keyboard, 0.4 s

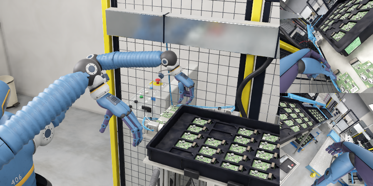R -78 632 980, 0 100 0, 89 0 -46, 116, tips 15 -27 139, 23 111 142, 6 111 142, -11 111 137. L 212 835 1603, -1 100 0, -89 -1 46, 14, tips 16 -18 145, 16 -59 141, 6 -35 80, -9 -32 70. Camera 885, -1 44 90, 100 2 0

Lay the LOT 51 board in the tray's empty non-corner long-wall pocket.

L> f7 x5 thumb 0 -2 0 index 0 1 0 middle 0 -1 -4 ring 0 0 -5
